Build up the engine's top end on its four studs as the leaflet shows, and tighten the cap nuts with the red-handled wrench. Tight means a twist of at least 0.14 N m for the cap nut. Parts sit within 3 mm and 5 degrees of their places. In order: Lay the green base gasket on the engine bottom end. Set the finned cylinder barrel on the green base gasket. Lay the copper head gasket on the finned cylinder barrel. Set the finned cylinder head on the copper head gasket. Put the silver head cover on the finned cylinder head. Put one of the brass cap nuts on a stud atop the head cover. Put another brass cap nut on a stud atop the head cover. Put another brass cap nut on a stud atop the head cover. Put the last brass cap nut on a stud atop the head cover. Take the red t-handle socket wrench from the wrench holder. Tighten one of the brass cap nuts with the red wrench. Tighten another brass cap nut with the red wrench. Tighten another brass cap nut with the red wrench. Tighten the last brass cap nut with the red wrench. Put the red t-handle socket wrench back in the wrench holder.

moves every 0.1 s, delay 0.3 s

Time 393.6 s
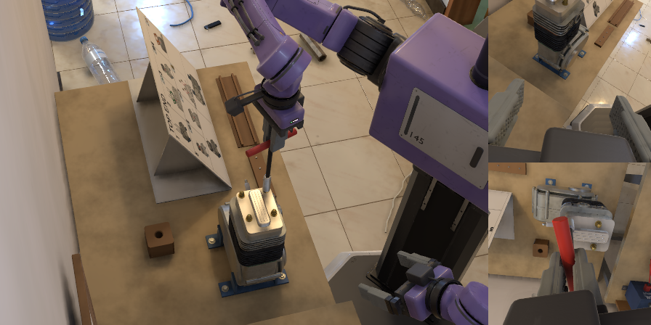C553 R527788474500600497544498410013e508754554 L576808417448560561576500565094e690765379

R501500499500546500500
R500500498501546500500
R500499498501546500500
R500499499501545499500
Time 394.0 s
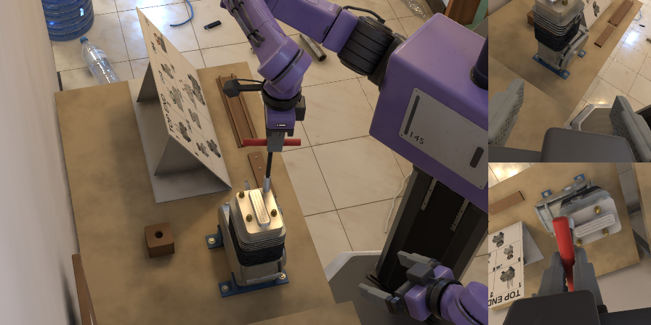C553 R527788473499600497492497400013e508754553 L576808417448560561576500565094e690765379

R500499499500545500500
R500499500500545500500
R499499500500546500500
R499499499500546500500e497505497
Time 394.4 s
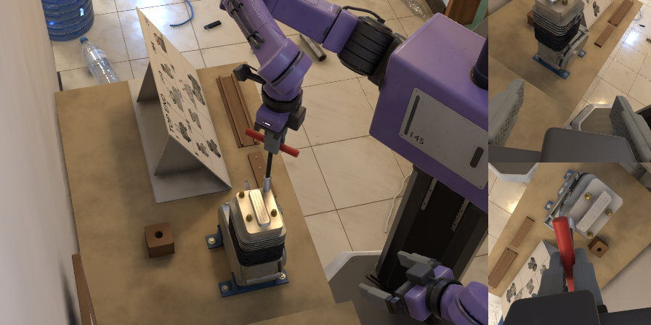C553 R526788473498600499443498418013e508754552 L576808417448560561576500565094e690765379

R499499499501546500500
R499499499501544500500
R499500499500539499500
R499500500500531499500
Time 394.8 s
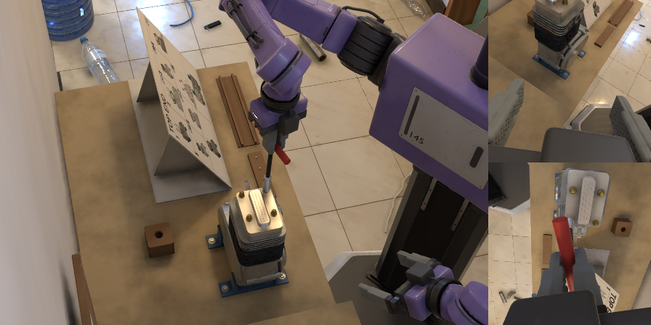C553 R526788473497600500409497459013e507755552 L576808417448560561576500565094e690765379

R500499500500517500500
R500497500500504500500
R500494500
R500491501
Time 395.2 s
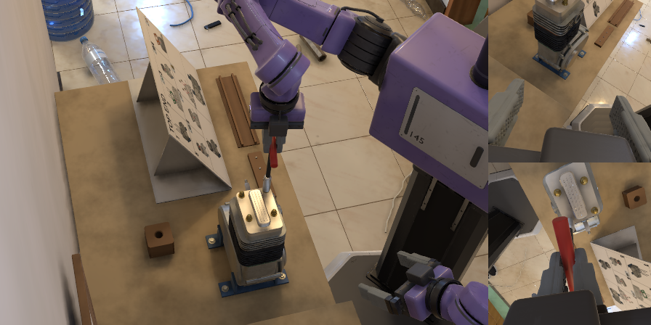C553 R526788474498600501400498501013e507756551 L576808417448560561576500565094e690765379

R500493501
hold
hold
hold
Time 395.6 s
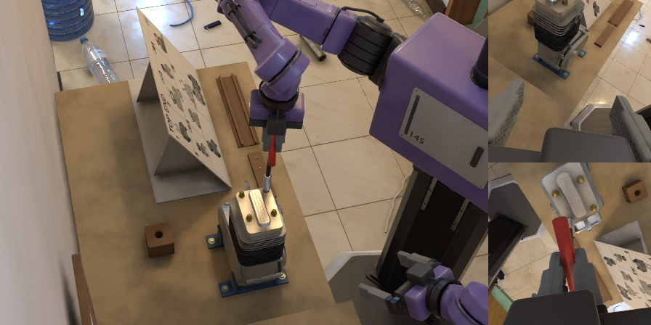C553 R525786474498600501400498502013e507755551 L576808417448560561576500565094e690765379

R501499499500492500500
R502499499500482500500
R502499500500470500500
R502499501500461500500
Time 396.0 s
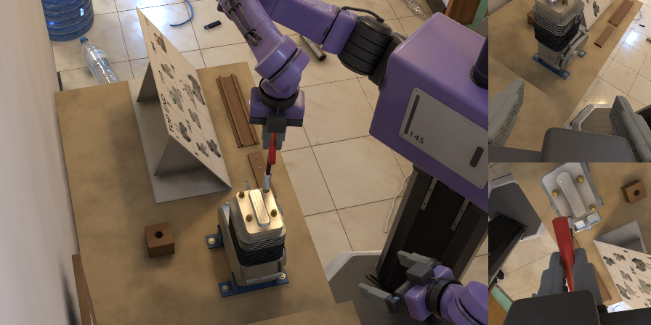C553 R525785474498600501400498500013e507755551 L576808417448560561576500565094e690765379

R502499501500455500500
R502499501500453500500
R503500501500453500500
R503500501500453500500
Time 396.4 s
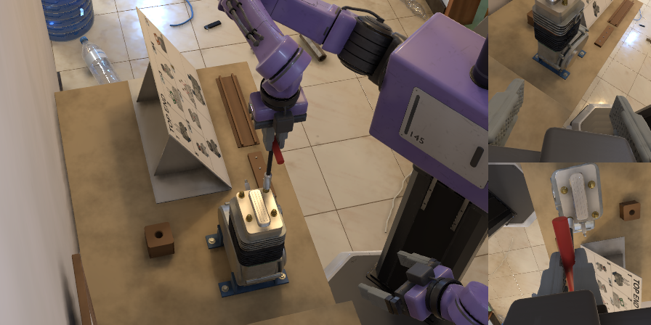C553 R526785473497600500408498460013e507754551 L576808417448560561576500565094e690765379

R502500501500453500500
R501500501500453500500
R500500501500452500500
R500500502500452500500
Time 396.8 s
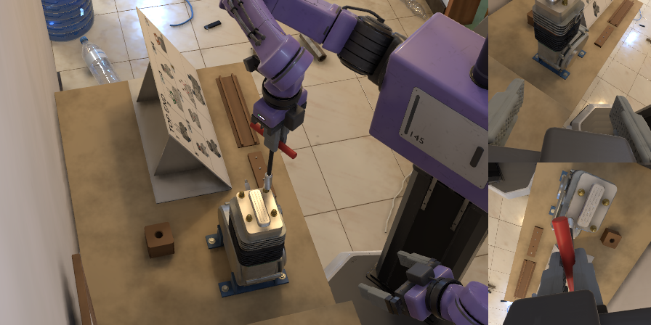C553 R527785473498600499443498418013e508753552 L576808417448560561576500565094e690765379

R500499502500452500500
R501499502500453500500
R501499503500453500500
R500499503500453500500
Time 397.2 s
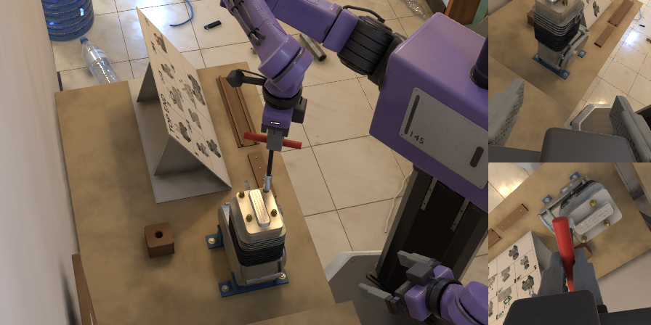C553 R527786473499600498495498400013e508752553 L576808417448560561576500565094e690765379

R499499503500452500500
R499500502500452500500
R499500502500452500500
R499499501500452500500
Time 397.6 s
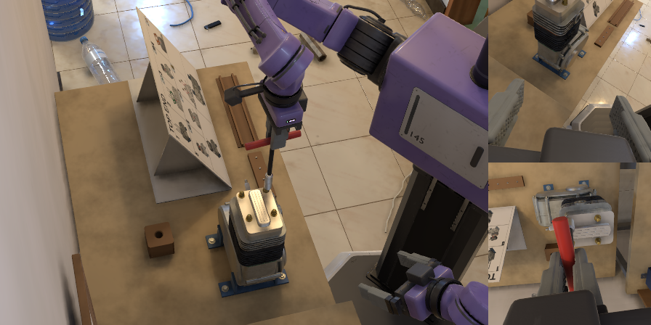C553 R528785474500600498548498412013e509752554 L576808417448560561576500565094e690765379

R499499501500452500500e500502501
R499499501500453500500
R499499501500453500500
R499499501500453500500
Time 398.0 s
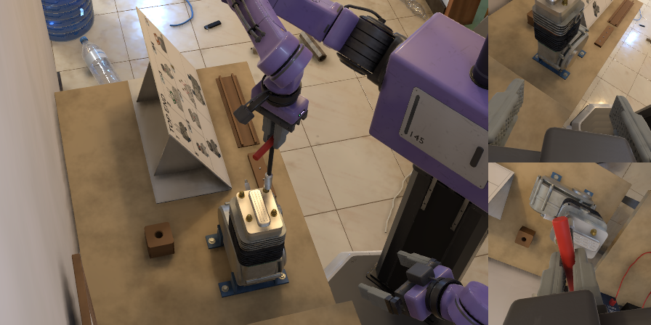C553 R528785474501600498588498452013e509752554 L576808417448560561576500565094e690765379

R499500501500452500500
R499500501500452500500
R499500501500452500500
R498499500500452499500
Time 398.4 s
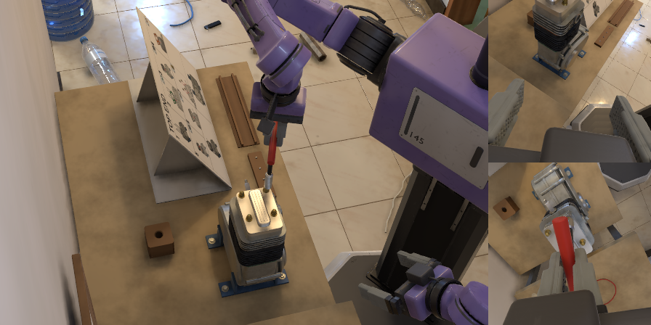C553 R528785475502600499600498498013e509752555 L576808417448560561576500565094e690765379

R498499500501452499500
R498499499501453499500
R498499499500453500500
R499499498500453500500
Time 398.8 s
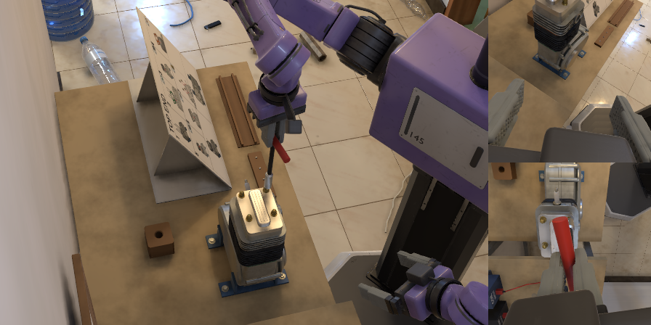C553 R527785476502600501582498558013e510751555 L576808417448560561576500565094e690765379

R499500498500452500500
R499500498500452500500
R499500499500452500500
R500500499500453500500
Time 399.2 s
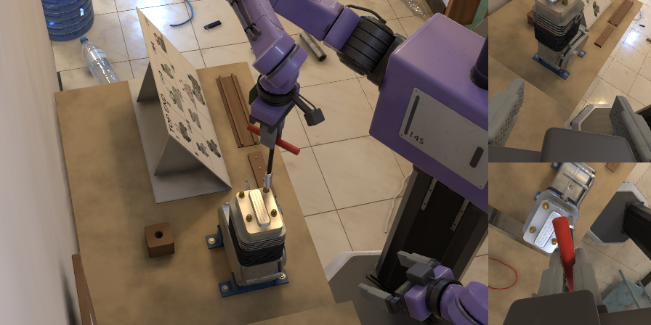C553 R527785476502600502539498592013e510750555 L576808417448560561576500565094e690765379

R500499499500453500500
R500499498500454500500e499500498
R500499498500459500500
R500500498500468500500
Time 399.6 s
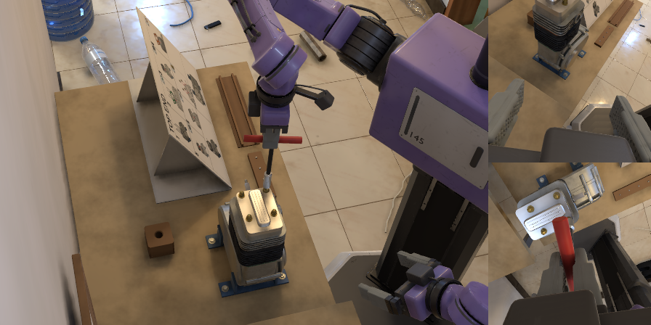C553 R526785476500600502485498599013e510749555 L576808417448560561576500565094e690765379

R500500498500480500500
R500501498
R500502499
R500503499500499500500
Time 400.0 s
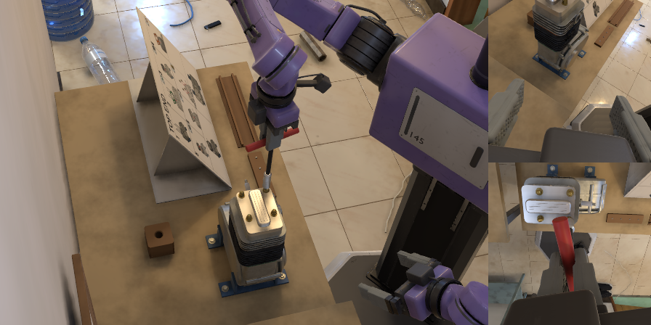C553 R525785475499600502447498585013e510749554 L576808417448560561576500565094e690765379

R500505500
R500505500
hold
hold
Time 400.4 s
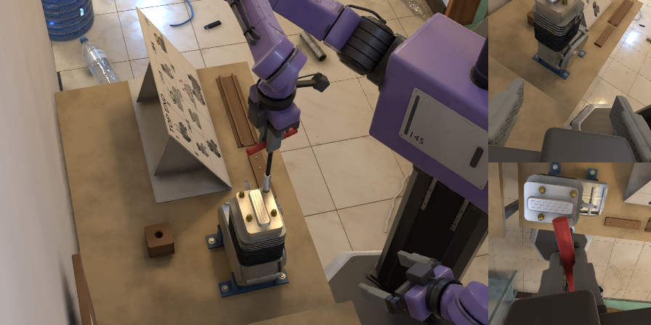C553 R525786475500600502444498583013e510749554 L576808417448560561576500565094e690765379

hold
R500500499
hold
hold
R499500501500508501500
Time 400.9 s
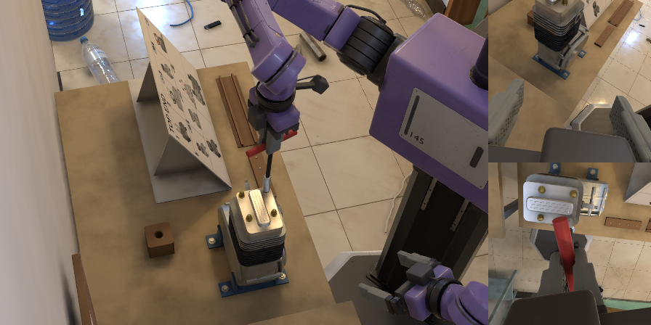C553 R525788475500600503444498583013e510750554 L576808417448560561576500565094e690765379

R499500501500518501500
R500499502499530501500
R500499502500538501500
R500499502500543501500
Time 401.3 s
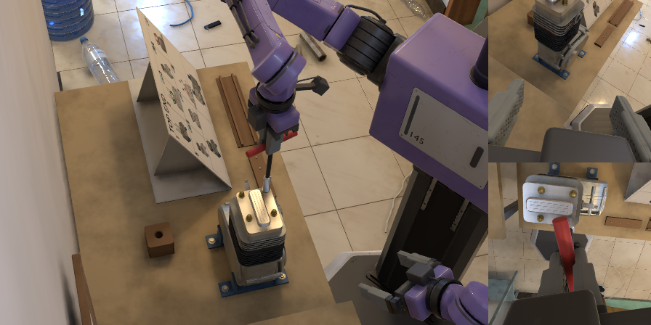C553 R525788475500600503451498587013e510750554 L576808417448560561576500565094e690765379

R500499502500545500500
R501499502500545500500
R501499502500545500500
R501499503500545500500
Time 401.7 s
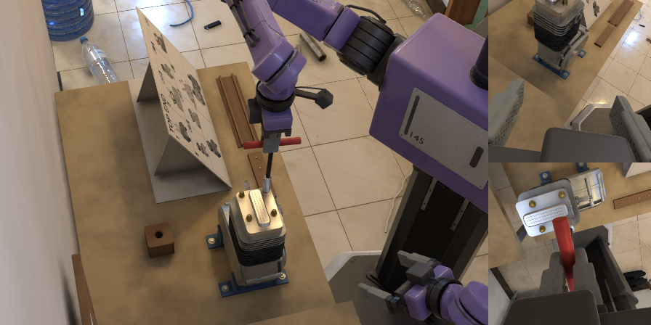C553 R526788475501600502495498600013e510750555 L576808417448560561576500565094e690765379

R501499503500546500500
R501499503500546500500
R502500502500546500500
R502500502500545500500
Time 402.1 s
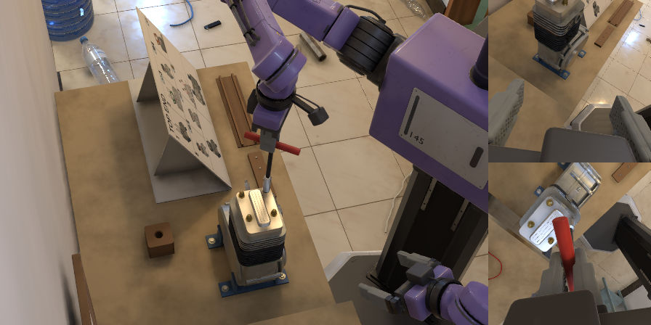C553 R526788475502600501546498589013e510751555 L576808417448560561576500565094e690765379

R502500502500545500500
R502500501501545500500
R502500501501545499500
R502499501501546499500
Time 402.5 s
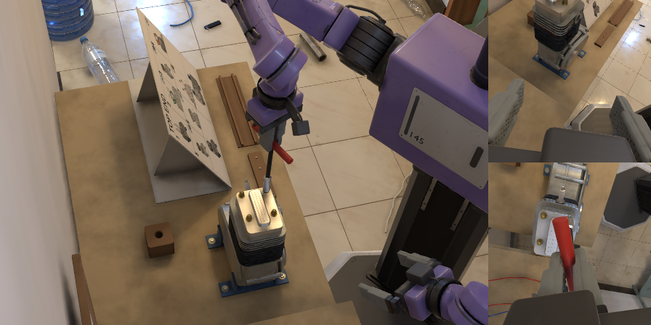C553 R527788475502600500585498553013e510752556 L576808417448560561576500565094e690765379

R502499501501546500500e498504498
R502499501500546500500
R502500501500545500500
R502499500500545500500
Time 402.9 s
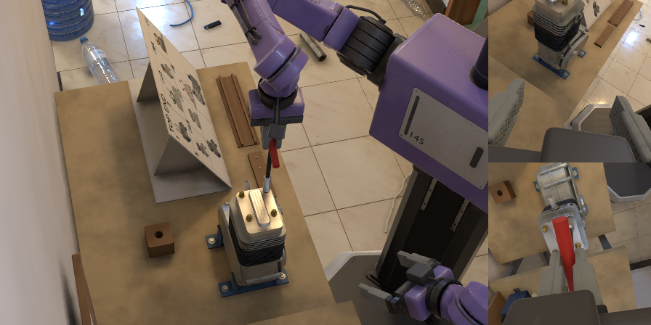C553 R527788475502600499600498502013e509753556 L576808417448560561576500565094e690765379

R502499500501545500500
R502499499501546500500
R502500499501546500500
R502500499501546500500
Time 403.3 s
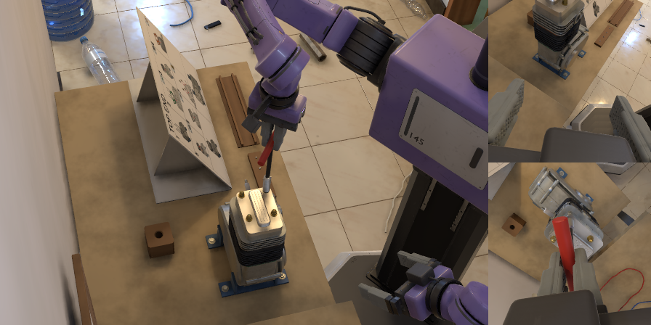C553 R527788474501600498587498451013e509754555 L576808417448560561576500565094e690766379

R501500500501545500500
R501500500500545500500
R501500499500546500500
R501500499501546500500
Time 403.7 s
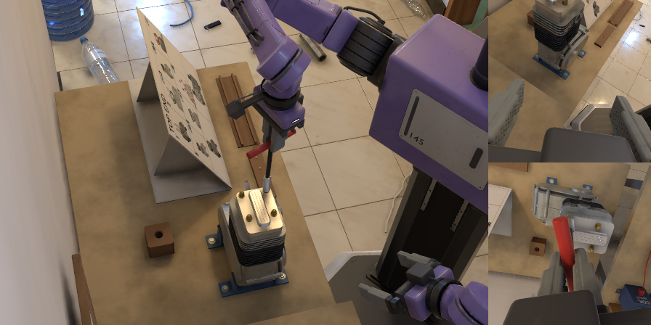C553 R527788474500600498550498413013e509754554 L576808417448560561576500565094e690766379

R501500499501546500500
R501500498501545500500
R501500498501545500500
R501500498500545500500
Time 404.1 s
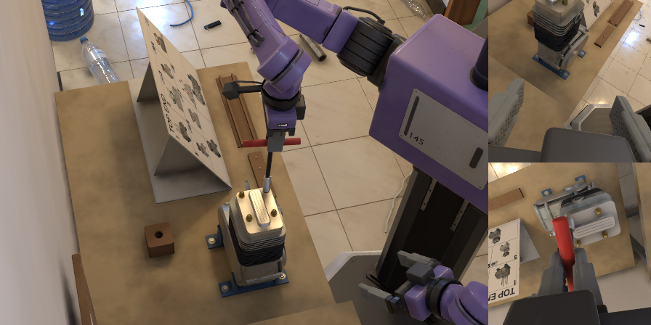C553 R527788473499600498499498400013e508754554 L576808417448560561576500565094e690766379

R501500498500546500500
R500500498500546500500
R499499498500546499500
R499499499500546499500
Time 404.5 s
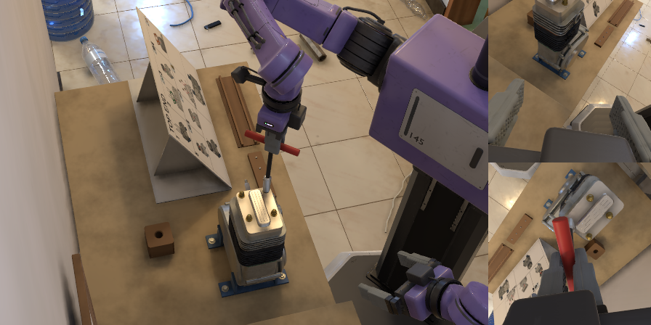C553 R527788473497600499448498414013e508754552 L576808417448560561576500565094e690766379

R499499499500545499500
R499499500500545500500e497505499
R499500500500544500500
R499500500500539500500
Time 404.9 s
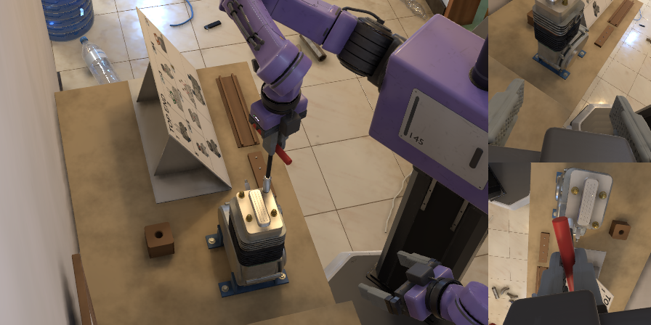C553 R526788473497600500412498453013e508754552 L576808417448560561576500565094e690766379

R499500500500531500500
R499498500
R500497500500505499500
R501494500
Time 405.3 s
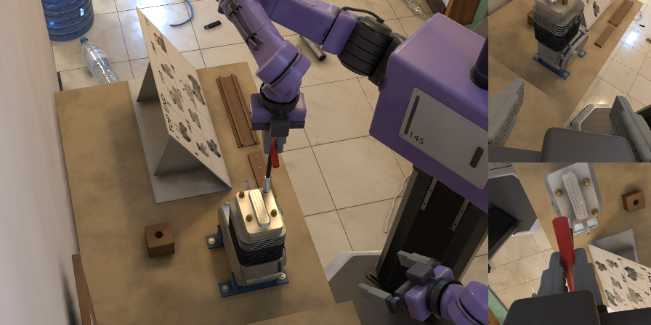C553 R526788473497600501400497498013e507755551 L576808417448560561576500565094e690765379

R501492500500497500500
R502493500
hold
R501498500500500500500
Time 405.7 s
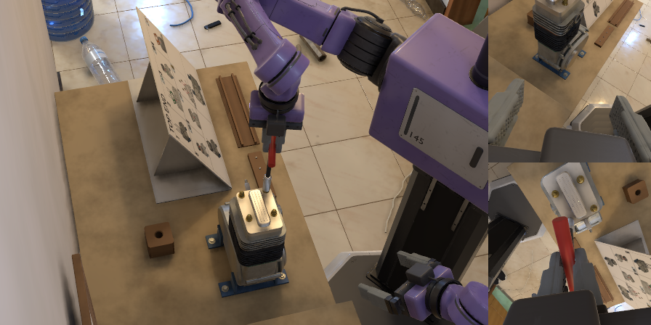C553 R526787473498600501400498502013e507755551 L576808417448560561576500565094e690765379

hold
hold
R500500500500492500500
R501500500500482500500
R501500501500470500500
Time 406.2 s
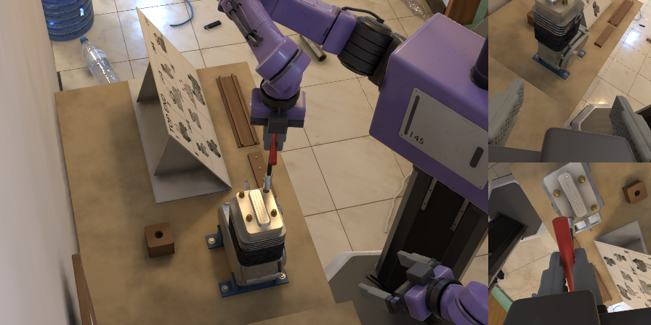C553 R526786473498600501400498501013e507754551 L576808417448560561576500565094e690765379

R502500501500461500500
R502499501500456500500
R502499501500453500500
R502498501500453500500
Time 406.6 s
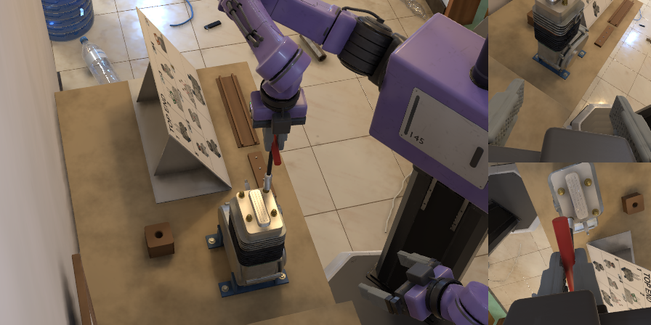C553 R526786473498600500404498473013e507754551 L576808417448560561576500565094e690765379

R501499501500452500500
R501499502500453500500
R501500502500453500500
R502500502500453500500
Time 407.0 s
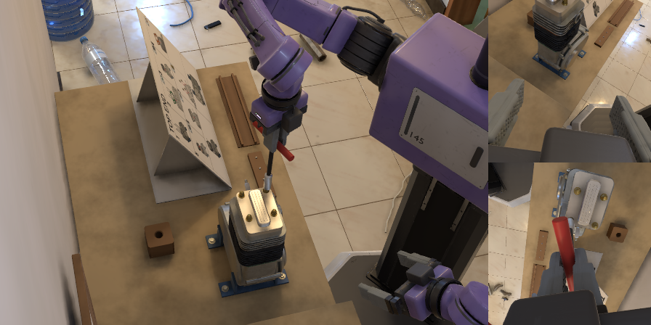C553 R527786473498600499432498427013e508753552 L576808417448560561576500565094e690765379

R501500502500452500500
R501499502500452500500
R500499502500452500500
R500499502500453500500
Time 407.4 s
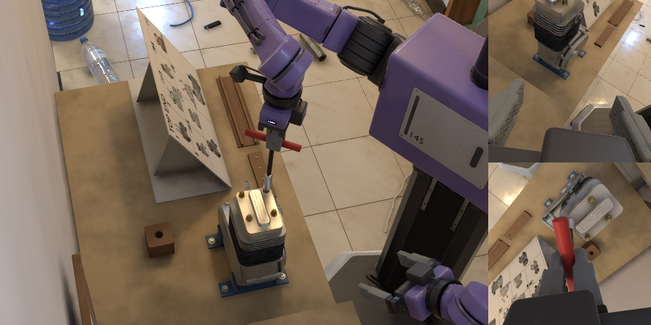C553 R527786473499600498481498402013e508752552 L576808417448560561576500565094e690765379

R499499502500453500500
R499500502500452500500
R500499501500452500500
R500499501500452500500e499502501
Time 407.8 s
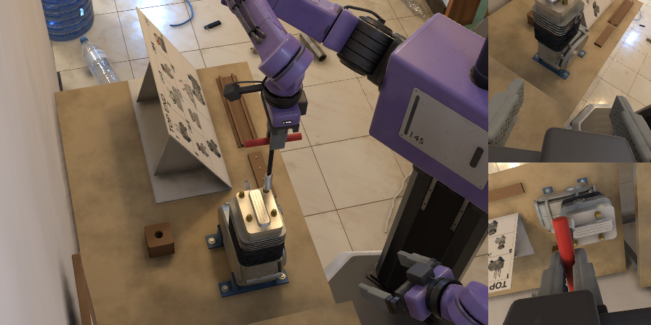C553 R528786473500600498536498407013e509752553 L576808417448560561576500565094e690765379

R500499501500453500500
R500500501500453500500
R499500501500452499500
R499499501500452499500
